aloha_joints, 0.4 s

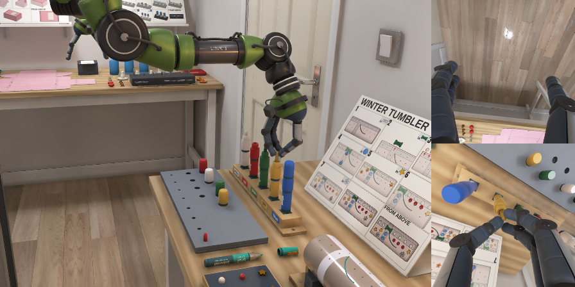R joints 3 18 71 -29 -73 -118, 590 -280 146, -8 11 -99, -49 86 13, 0, tips 0 -8 145, 12 9 146, -12 4 145. L joints 65 32 64 -38 -110 -74, 253 741 238, 0 0 -100, -100 0 0, 126, tips 0 75 145, 12 -74 147, -12 -74 147. Torso joints 841. Base. Camera 72 -1178 519, 34 88 -33, 93 -36 2
[1.135, 0.550, 1.116, -0.669, -1.922, -1.290, 1.00, 0.000, 0.075, 0.145, 0.012, -0.074, 0.147, -0.012, -0.074, 0.147, 0.049, 0.306, 1.246, -0.499, -1.267, -2.063, 0.00, 0.000, -0.008, 0.145, 0.012, 0.009, 0.146, -0.012, 0.004, 0.145, 0.841, 0.000, 0.000, 0.000]

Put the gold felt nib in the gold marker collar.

[1.135, 0.550, 1.116, -0.669, -1.922, -1.290, 1.00, 0.000, 0.075, 0.145, 0.012, -0.074, 0.147, -0.012, -0.074, 0.147, 0.051, 0.308, 1.232, -0.500, -1.255, -2.059, 0.00, 0.000, -0.005, 0.143, 0.012, 0.004, 0.144, -0.012, 0.004, 0.145, 0.841, 0.000, 0.000, 0.000]
